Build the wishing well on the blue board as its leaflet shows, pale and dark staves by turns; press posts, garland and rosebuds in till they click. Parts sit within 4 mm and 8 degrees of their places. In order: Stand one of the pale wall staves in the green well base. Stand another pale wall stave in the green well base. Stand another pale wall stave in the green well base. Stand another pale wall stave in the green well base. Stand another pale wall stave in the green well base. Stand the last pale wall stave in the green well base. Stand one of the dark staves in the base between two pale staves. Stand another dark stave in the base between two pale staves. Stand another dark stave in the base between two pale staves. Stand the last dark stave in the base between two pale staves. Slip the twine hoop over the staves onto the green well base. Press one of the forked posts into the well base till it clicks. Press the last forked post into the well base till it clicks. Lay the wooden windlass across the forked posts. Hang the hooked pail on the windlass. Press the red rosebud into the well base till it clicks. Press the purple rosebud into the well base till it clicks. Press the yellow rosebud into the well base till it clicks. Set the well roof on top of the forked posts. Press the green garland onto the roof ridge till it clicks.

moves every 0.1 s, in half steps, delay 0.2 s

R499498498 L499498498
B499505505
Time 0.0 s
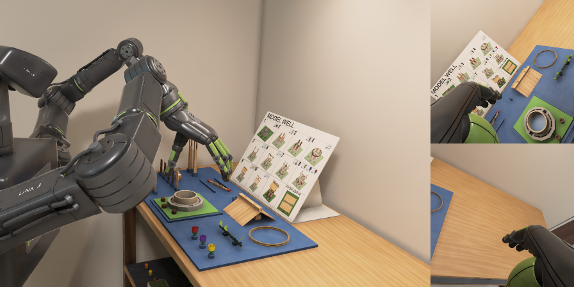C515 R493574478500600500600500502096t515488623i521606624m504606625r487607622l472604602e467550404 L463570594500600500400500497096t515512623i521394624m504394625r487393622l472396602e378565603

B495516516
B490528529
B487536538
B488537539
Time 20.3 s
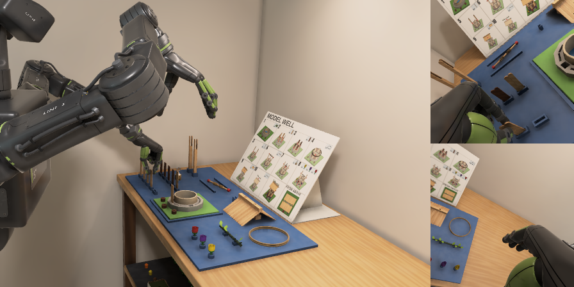C515 R484549511500600500599500515096t515488623i521606624m504606625r487607622l472604602e468525434 L448627632500600500410500457000t515463624i516446626m506456574r490460566l479461559e357547622

Lt501492497i502510496m500500498r500500498l500499499
Lt501487495i503516494m500500497r500500497l501500497
Lt501485494i502513495m500500497r500500497l501499497
L499494498t501484494i501511496m500500497r500500497
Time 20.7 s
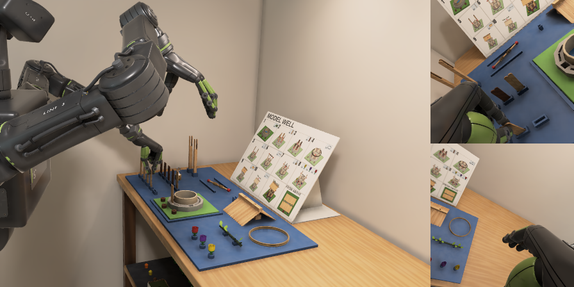C515 R484549511500600500599500515096t515488623i521606624m504606625r487607622l472604602e468525434 L448627632500600500410500457000t515462625i517450625m506456574r490460566l478461559e357547622

L499486498t501485495m500500497r500500497l501500498
L499474498m500500497r500500497l500500498
L498462497
L498448497t502485494m500500497r500500497l500500498
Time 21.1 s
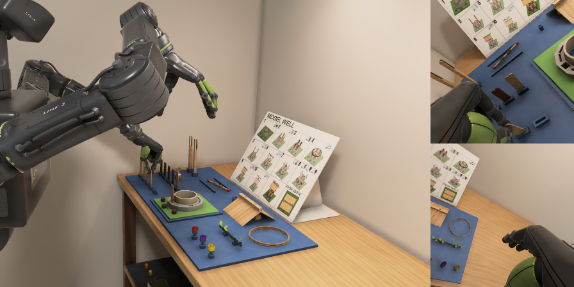C515 R484549511500600500599500515096t515488623i521606624m504606625r487607622l472604602e468525434 L448626633500600500410500457000t515462624i517451625m506456570r490460562l479460556e356547622

L498436497
L501428494500498500500m500500497r500499497l500499498
L504426488500494500500
L513440475500488500500m500499498l500499499
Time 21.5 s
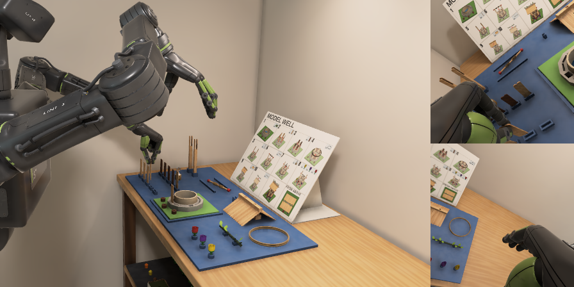C515 R484549511500600500599500515096t515488623i521606624m504606625r487607622l472604602e469525434 L448616633500600500410500457000t515462624i517451625m506456566r490460559l479460553e354544620

L523464461500478500500m500499498r499499499l500499499
L531486452498470501500
L532496451498468501500
L531498452500470500500r500498499
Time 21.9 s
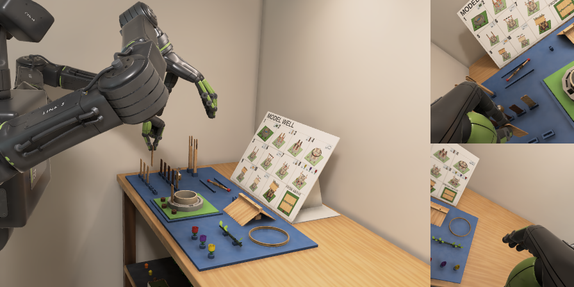C515 R484549511500600500599500515096t515488623i521606624m504606625r487607622l472604602e468525434 L451604628500600500414500448000t515462624i517451625m506455564r490459557l478459552e354544621

L531496452500470500500
L531496452500470500500
L531498449500470500500e590572511
L531498449500470500500e595568500
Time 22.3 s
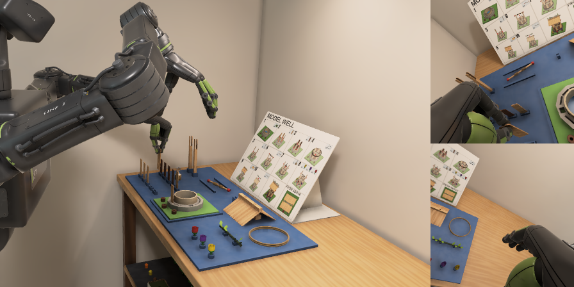C515 R484549511500600500599500515096t515488623i521606624m504606625r487607622l472604602e469525434 L458603617500600499429499430000t515462624i517451625m506455563r490457556l478458551e368556626

L531496449501468502500e600562493
L530498450499468503500
L530498450498470501500e594532480
L528500451498472501500e582490483
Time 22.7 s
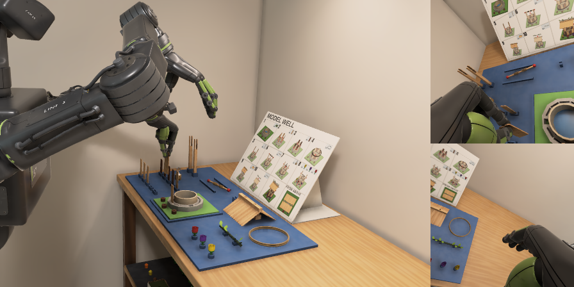C515 R484549511500600500599500515096t515488623i521606624m504606625r487607622l472604602e469525434 L465603608501600498445499417000t515462624i517451625m506455563r490457556l478458551e388571626

L526496455501474502500e569452489
L524496460500474500500e559436488
Re501504502 L525498458500472500500e562436479
Re503500501 L527500454500472500500t504485495i502510496e567444471
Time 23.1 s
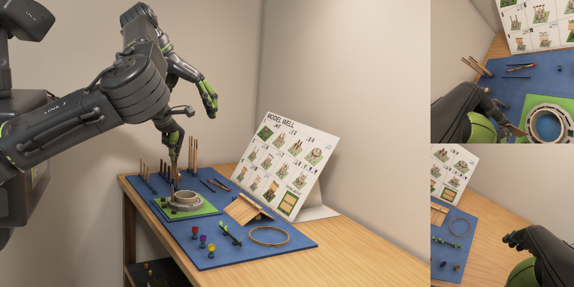C515 R484549511500600500599500515096t515488623i521606624m504606625r487607622l472604602e468525434 L472603597500600498467498406000t515462624i517451625m506455563r490457556l478458551e407570623

L526512455500474500500e564464466
L521528463498476501500e551484469
Re500500500 L511540476498486501500e530494480
L502544489e513498491
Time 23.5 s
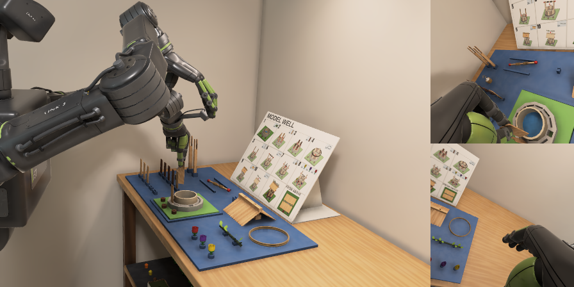C515 R484549511500600500599500515096t515488623i521606624m504606625r487607622l472604602e469525435 L478605587500600498487498401000t515462624i518451625m506455563r490457556l478458551e420558617

L500538496e507494496
L497532499e503494498
L499518498e502496499
L501512497e502502499
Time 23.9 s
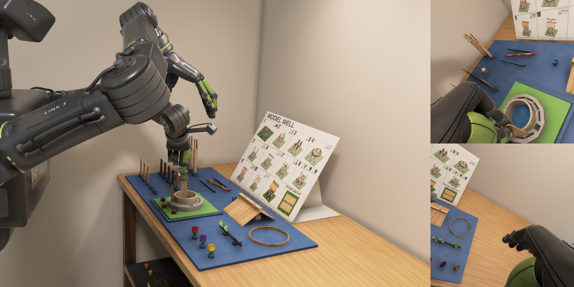C515 R484549511500600500599500515096t515488623i521606624m504606625r487607622l472604602e469525435 L480614584500600497494497400000t515463624i518451625m506455563r490457556l478458551e425557614

hold
L498498497
L496498498502498499500
hold
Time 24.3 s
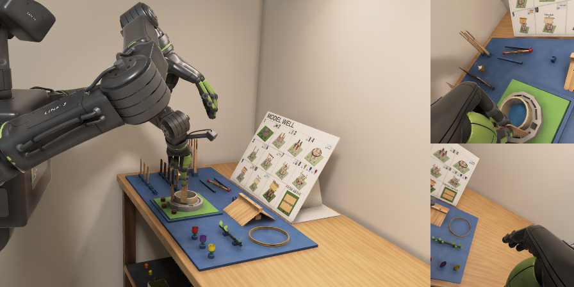C515 R484549511500600500599500515096t515488623i521606624m504606625r487607622l472604602e469525435 L481618584500600497493497400000t515463624i518451625m506455563r490457556l478458551e425557614

L499498498500500500500
hold
hold
L498498497502494499500t504484494i501508497
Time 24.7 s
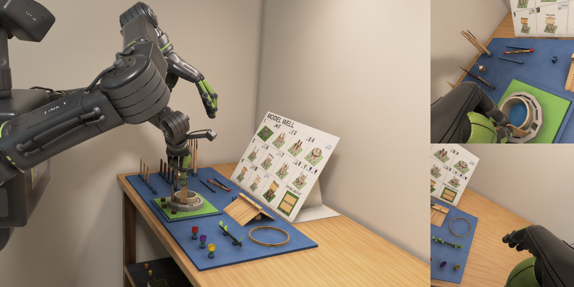C515 R484549511500600500599500515096t515488623i521606624m504606625r487607622l472604602e469525435 L480618585500600497494498400000t515463624i518451625m506455563r490457556l478458551e425557614

L497500495503486498500e512490492
L497502495504484500500e517482486
L498504497504484500500e517480486
L498504497504484500500e516486487
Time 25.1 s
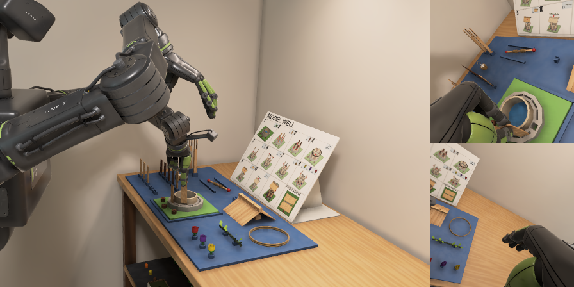C515 R484549511500600500599500515096t515488623i521606624m504606625r487607622l472604602e469525435 L480618584501600498497498400000t516462624i518451625m506455563r490457556l478458551e426556613

L499498498502488499500e511488491
L496500498501494502500e506496494
hold
hold
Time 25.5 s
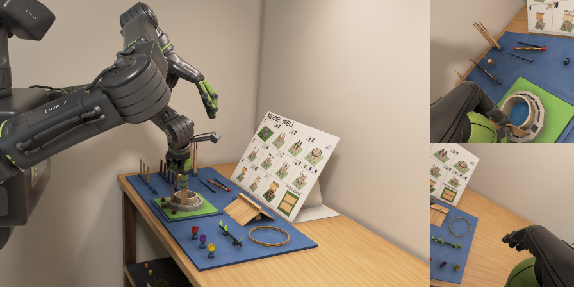C515 R484549511500600500599500515096t515488623i521606624m504606625r487607622l472604602e469525435 L480619584501600501510501400000t516462624i518451625m506455563r490457556l478458551e429553610

hold
L501498497
L501500497e506490494
L501500497e504486495
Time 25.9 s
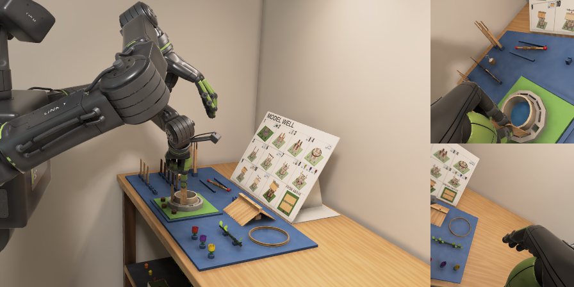C515 R484548511500600500599500515096t515488623i521606624m504606625r487607622l472604602e468525435 L480619584501600501511501401000t516462624i518451625m506455563r490457556l478458551e430553610

L499500498e502488496
L499504498e503496498
L498506497
L498508497
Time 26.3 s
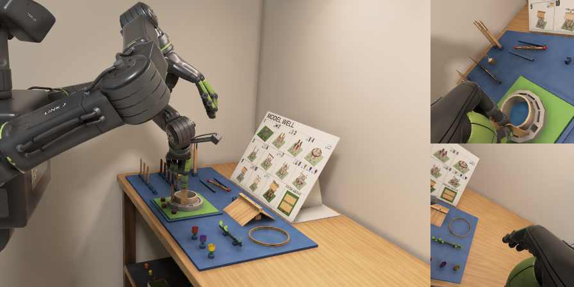C515 R484549511500600500599500515096t515488623i521606624m504606625r487607622l472604602e468525435 L480620584501600501511501401000t516462624i518451625m506455563r490457556l478458551e430551609

L497510499t505484494
L497514499
L497518499500500500500
L499514498
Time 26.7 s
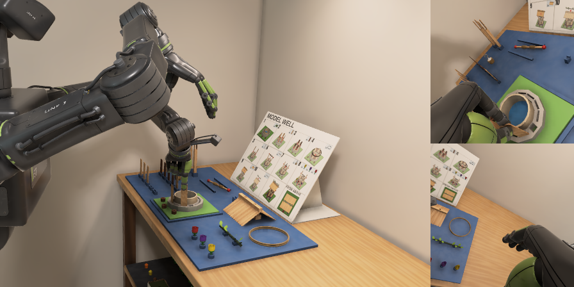C515 R484549511500600500599500515096t515488623i521606624m504606625r487607622l472604602e469525435 L480621584501600502511501401000t516462624i518451625m506455563r490457556l478458551e431551609

L499508498
hold
hold
hold
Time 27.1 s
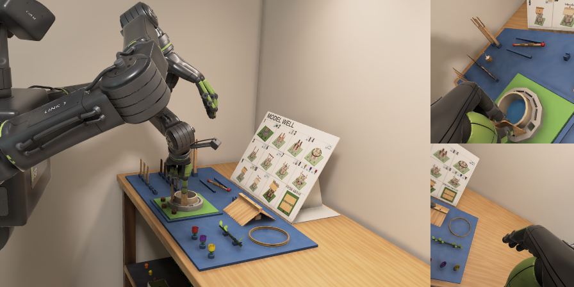C515 R484549511500600500599500515096t515488623i521606624m504606625r487607622l472604602e469525435 L480624584501600501511501401000t517461624i518451625m506455563r490457556l478458551e431552609

hold
L499496498t501489496
L499494498t500490497i500506498
L496494498t500492497i500505498
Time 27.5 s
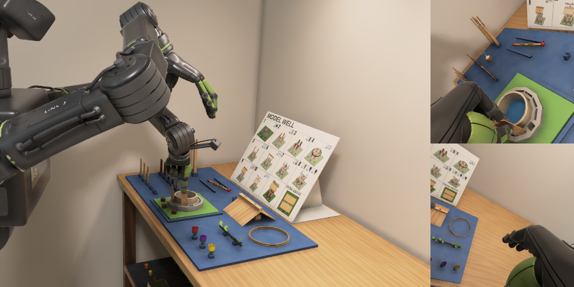C515 R484549511500600500599500515096t515488623i521606624m504606625r487607622l472604602e469525435 L480624584501600501511501401000t518459623i518452625m506455563r490457556l478458551e431552609

L495494496t500493497i500504498
L495494496t501494498
Lt500495498i501505498
Lt500496499
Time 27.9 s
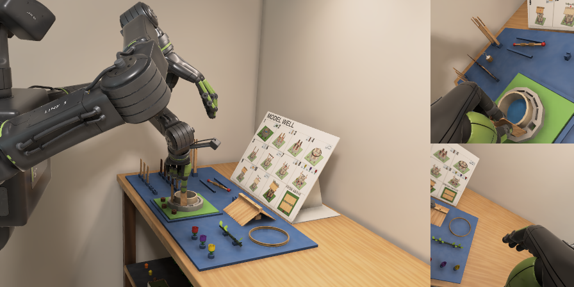C515 R484549511500600500599500515096t515488623i521606624m504606625r487607622l472604602e469525435 L480624584501600501511501401000t517458623i517450625m506455563r490457556l478458551e431552609

hold
Lm500500501r500500501
Lt500496499i501504499
hold
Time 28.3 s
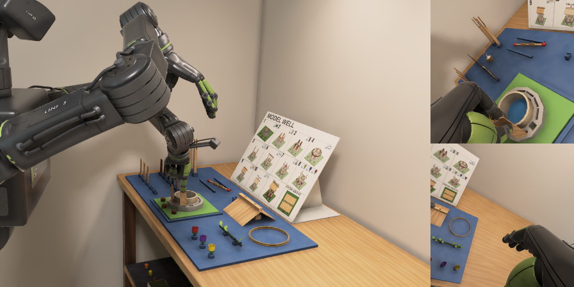C515 R484549511500600500599500515096t515488623i521606624m504606625r487607622l472604602e469525435 L480623584501600501511501401000t517458623i517450625m506455563r490457556l478458551e431552609

L498498497504504500500i501505498l500500501
L498498494509508499500t499496499i500506498
L498498494512510500500
L498498494513510501500
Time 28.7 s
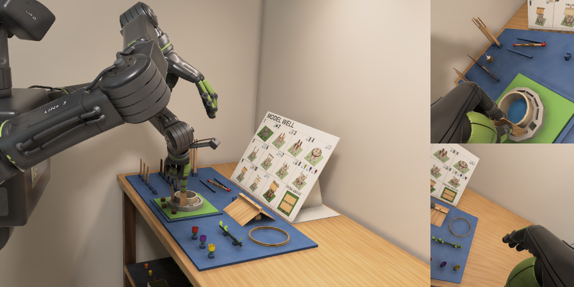C515 R484549511500600500599500515096t515488623i521606624m504606625r487607622l472604602e469525435 L480623584501600503510502400000t517458623i517450625m506455564r490457557l478458551e431552609

L500496496513510501500
L500496496511510502500t500494498i501506498r500501500
L500498496510510501500
L498498494507508500500
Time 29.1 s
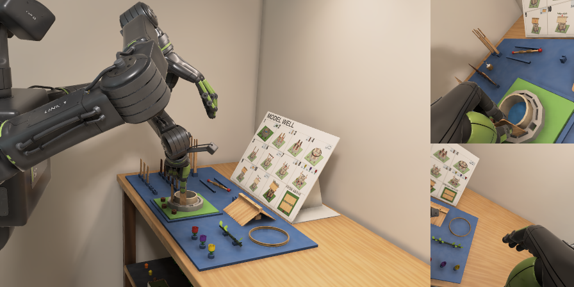C515 R484549511500600500599500515096t515488623i521606624m504606625r487607622l472604602e469525435 L480623584501599511502511401000t516458624i517451625m506455564r490457557l478458552e433552607

hold
hold
hold
L498498501494496499500
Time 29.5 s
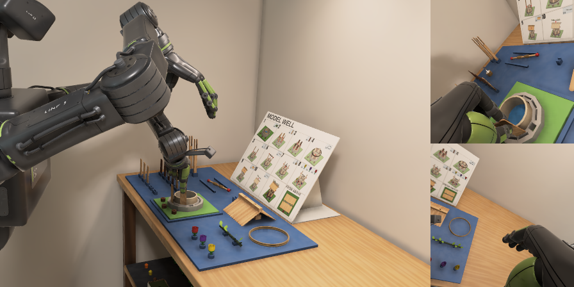C515 R484549511500600500599500515096t515488623i521606624m504606625r487607622l472604602e469525435 L480623583501599516496516401000t516458624i517451625m506455564r490458557l478458552e435552606

L499498503488494500500
L498498504486494500500
L499496503487494499500
hold
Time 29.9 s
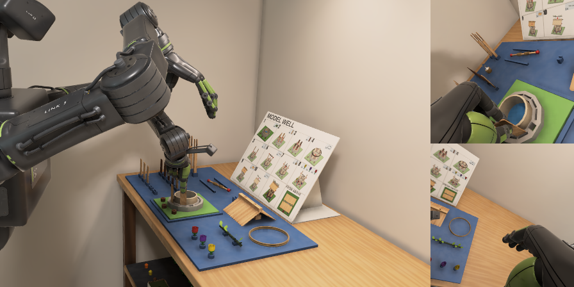C515 R484549511500600500599500515096t515488623i521606624m504606625r487607622l472604602e469525435 L480624584501599511499511401000t516458624i517451625m506455564r490458557l478458552e433552607

hold
L498498497
hold
hold
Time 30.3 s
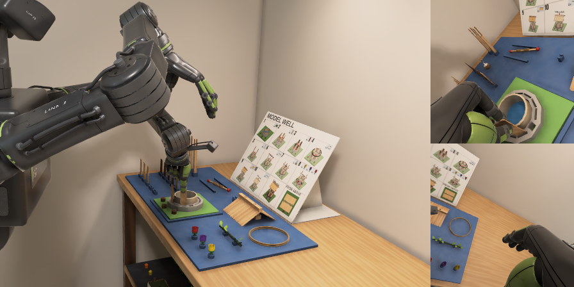C515 R484549511500600500599500515096t515488623i521606624m504606625r487607622l472604602e469525435 L480623584501600507502506400000t516458624i517451625m506455564r490458557l478458552e431552609

hold
hold
L497498499
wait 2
L498498497
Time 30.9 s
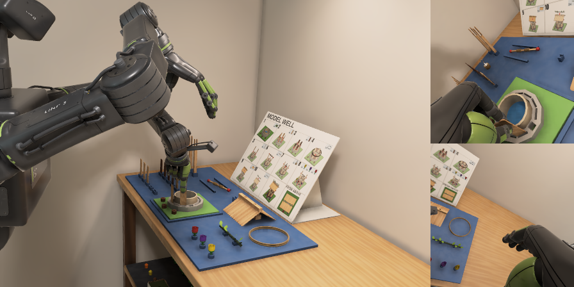C515 R484549511500600500599500515096t515488623i521606624m504606625r487607622l472604602e469525435 L480623584501600507502507400000t516458624i517451625m506455564r490458557l478458552e431552609

Lt499493498
hold
L500498496e504494495
L501498494
L500498496
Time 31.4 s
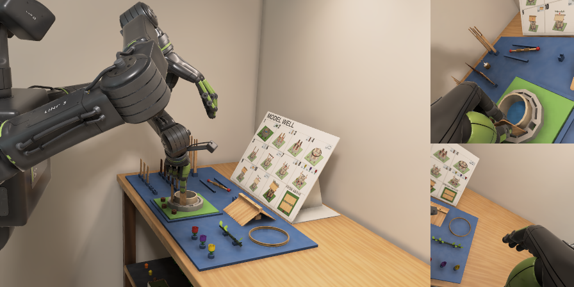C515 R484549511500600500599500515096t515488623i521606624m504606625r487607622l472604602e469525435 L480624584501600507502507400000t516458624i517451625m506455564r490458557l478458552e431552609

L499500498
L499504498
L499504498
L499504498
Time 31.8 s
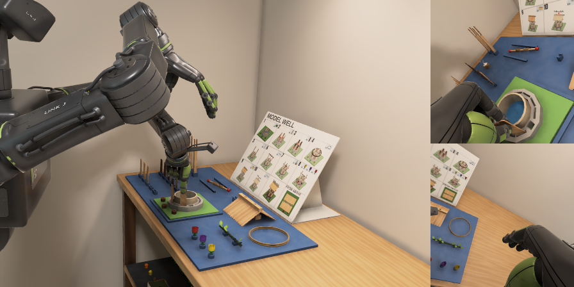C515 R484549511500600500599500515096t515488623i521606624m504606625r487607622l472604602e469525435 L480624584501600507502507400000t516458624i517451625m506455564r490458557l478458552e432552608

hold
hold
hold
hold
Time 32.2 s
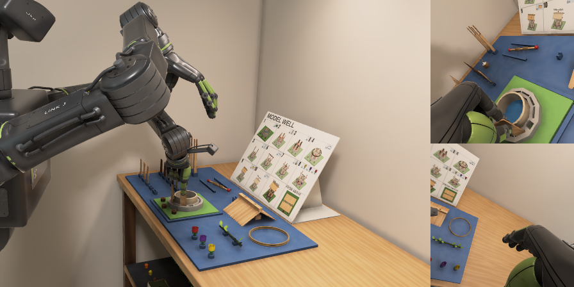C515 R484549511500600500599500515096t515488623i521606624m504606625r487607622l472604602e469525435 L480625584501600507502507400000t516458624i517451625m506455564r490458557l478458552e432552608

L496500498
L496504498
L498506497
L499508498
L499506498
L499504498
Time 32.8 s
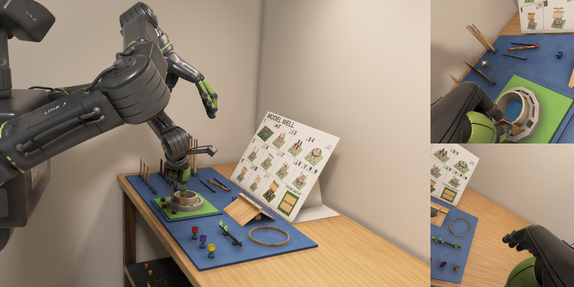C515 R484549511500600500599500515096t515488623i521606624m504606625r487607622l472604602e469525435 L480626584501600507502507400000t516458624i517451625m506455564r490458557l478458552e432553608

hold
hold
hold
Lt500497499i501503499
